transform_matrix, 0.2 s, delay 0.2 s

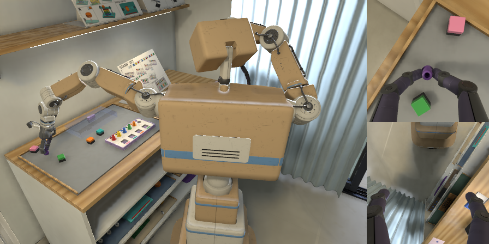R 406 -51 1081, 0 0 -100, 0 100 0, 126, tips 0 -74 146, 0 74 147. L 57 832 842, -8 32 -94, 98 19 -2, 11, tips 0 13 146, 0 -14 146. Base. Camera -800 24 1600, 83 13 -54, 14 -99 -2
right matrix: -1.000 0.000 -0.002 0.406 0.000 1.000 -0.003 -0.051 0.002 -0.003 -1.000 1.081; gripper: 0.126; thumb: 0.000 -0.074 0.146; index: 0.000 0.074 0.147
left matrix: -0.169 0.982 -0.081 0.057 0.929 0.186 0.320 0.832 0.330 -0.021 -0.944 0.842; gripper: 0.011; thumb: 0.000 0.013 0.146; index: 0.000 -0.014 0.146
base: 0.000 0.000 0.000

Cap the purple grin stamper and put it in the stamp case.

right matrix: -1.000 0.000 -0.002 0.407 0.000 1.000 -0.002 -0.051 0.002 -0.002 -1.000 1.080
left matrix: -0.168 0.982 -0.083 0.121 0.930 0.186 0.317 0.767 0.327 -0.024 -0.945 0.857; gripper: 0.000; thumb: 0.000 -0.002 0.139; index: 0.000 0.009 0.135
